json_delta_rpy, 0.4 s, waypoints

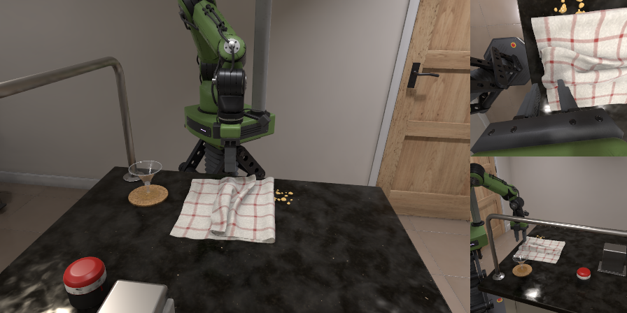R 224 364 960, 0 0 -100, 62 79 0, 36. Camera 683 976 1340, -55 -72 -42, -79 61 1

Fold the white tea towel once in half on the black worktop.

{"arm": {"position": {"x": 8.7, "y": -6.7, "z": -0.4}, "rotation": {"roll": -0.1, "pitch": 0.0, "yaw": 0.0}}}
